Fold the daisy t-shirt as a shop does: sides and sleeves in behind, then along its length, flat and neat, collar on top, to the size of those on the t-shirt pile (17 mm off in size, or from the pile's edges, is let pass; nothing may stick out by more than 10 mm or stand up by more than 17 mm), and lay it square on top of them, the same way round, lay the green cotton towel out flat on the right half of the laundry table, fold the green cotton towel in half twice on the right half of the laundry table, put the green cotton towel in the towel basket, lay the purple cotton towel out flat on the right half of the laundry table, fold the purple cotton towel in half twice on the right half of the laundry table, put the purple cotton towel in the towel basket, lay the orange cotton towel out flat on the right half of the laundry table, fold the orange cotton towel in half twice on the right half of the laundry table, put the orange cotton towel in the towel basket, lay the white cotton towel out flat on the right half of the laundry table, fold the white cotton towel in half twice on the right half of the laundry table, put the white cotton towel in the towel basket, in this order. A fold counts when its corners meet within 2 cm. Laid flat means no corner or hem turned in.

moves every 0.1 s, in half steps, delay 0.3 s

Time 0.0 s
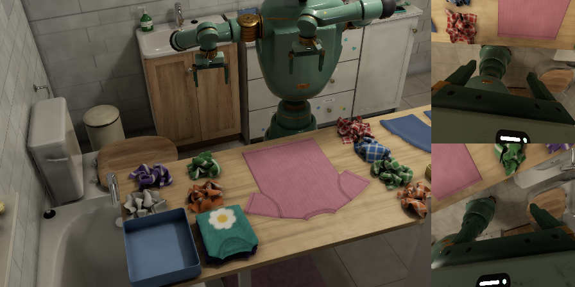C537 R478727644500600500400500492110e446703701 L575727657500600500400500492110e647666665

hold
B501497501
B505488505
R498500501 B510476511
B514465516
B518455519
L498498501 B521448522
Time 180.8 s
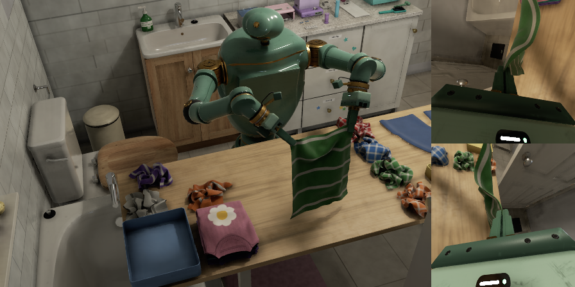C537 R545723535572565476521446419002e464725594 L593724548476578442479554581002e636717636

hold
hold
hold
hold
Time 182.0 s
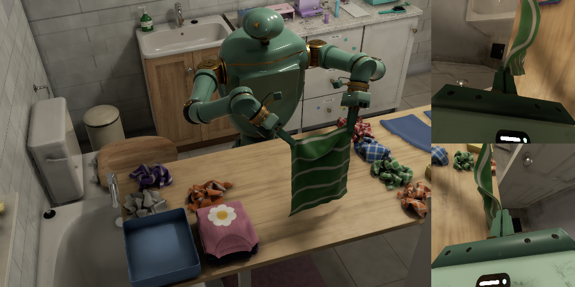C537 R545723535572565476521446419002e464725594 L593724548476578442479554581002e636717636

hold
hold
hold
hold
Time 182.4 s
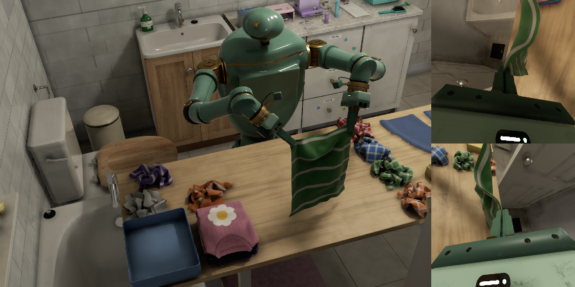C537 R545723535572565476521446419002e464725594 L593724548476578442479554581002e636717636

hold
hold
hold
hold
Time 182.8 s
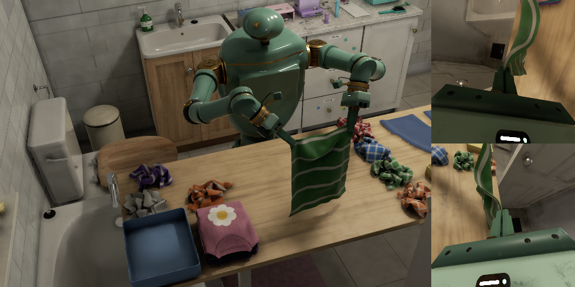C537 R545723535572565476521446419002e464725594 L593724548476578442479554581002e636717636

hold
hold
hold
hold
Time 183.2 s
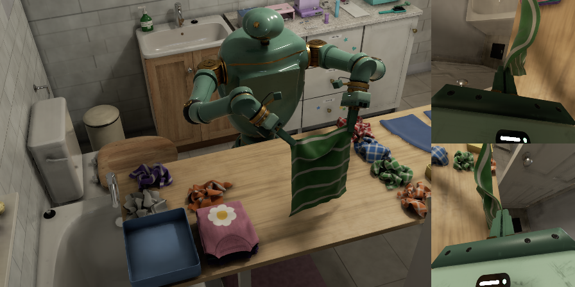C537 R545723535572565476521446419002e464725594 L593724548476578442479554581002e636717636

R496510507e484502502 L500506506
R489524513501502502500 L499518513502500499500
R487538520503502503500 L500532521504500499500
R489544528504502505500 L495540528504500499500
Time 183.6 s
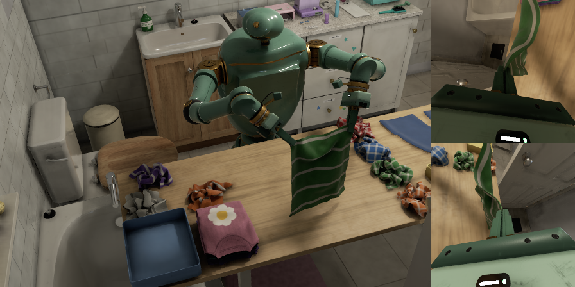C537 R545723535572565476521446419002e464725594 L593724548476578442479554581002e636717636

R487550537502502508500 L494546537504498499500
R487550543502502508500 L490546544506498498500
R488550547504502505500 L488548547506500498500
R488552547504502505500 L488552547
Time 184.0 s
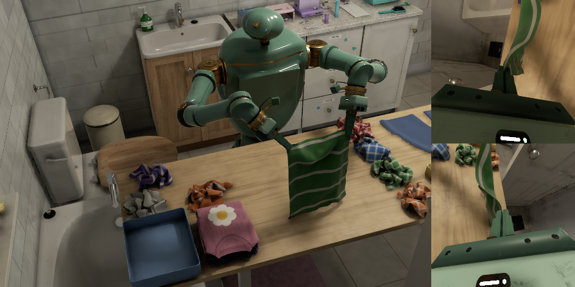C537 R543732540570567476521448418002e458729595 L593732552477579443479553582002e639720638

R488550547502502506500 L486552547504500501500
R486546547501502504500 L486550547506498500500
R487548549503502503500 L486548547
R487550549504502505500 L486550547504500499500
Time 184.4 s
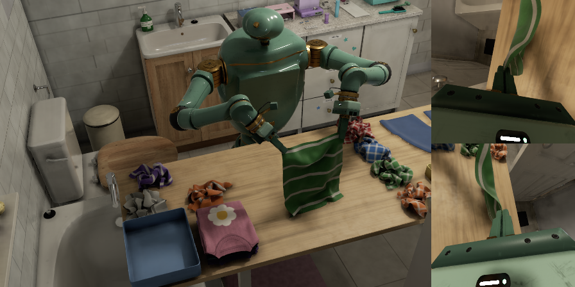C537 R541743549566570475522450416002e449734598 L590743562478581445478551583002e646726642

R488548545 L488550547505500496500
R487548543504500505500 L489550549506500498500
R484548546504502507500 L488548547506500498500
R484548548504502507500 L488550547506500498500
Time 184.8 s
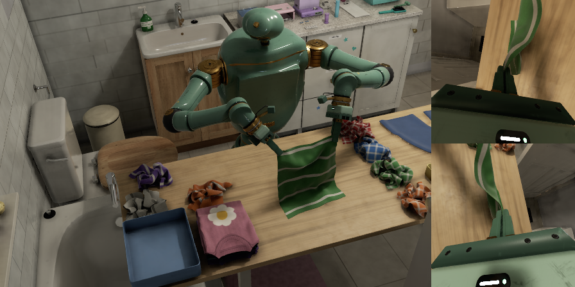C537 R538753559564573475522452415002e442739601 L588754572479583448477548585002e650730646

R485546550504502507500 L490548546506498498500
R489544549504502507500 L488548547508498498500
R491544548504502507500 L486546547508500498500
R489544551504502507500 L485546550506500498500
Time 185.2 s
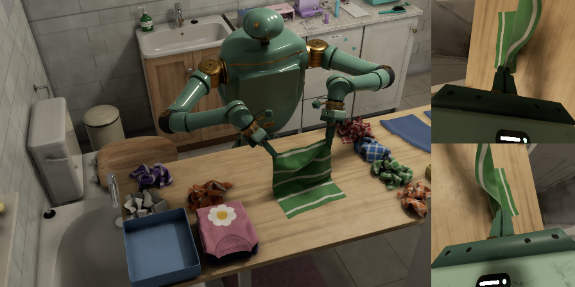C537 R535764569560576476522455414002e437742605 L585764582481585450477545586002e653735650

R487544551504502507500 L486544547506498498500
R487546549504502507500 L486544546508498498500
R488548545505502509500 L486546546508498498500
R489546543505504509500 L483546544508500498500
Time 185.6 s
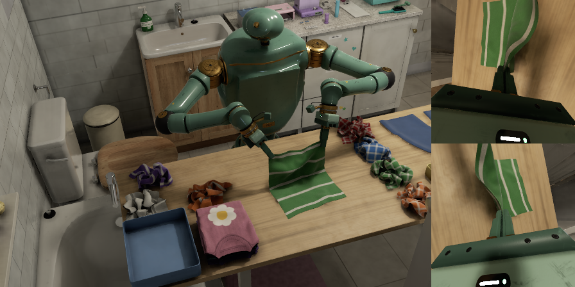C537 R533773580556580477523458412002e433745608 L583774592482587454477542588002e655738652

R489544543505502509500 L487544543508500498500
R489542541504502507500 L491540542508498498500
R488540539506502507500 L490540540508498498500
R487542537507502509500 L490538538508500498500
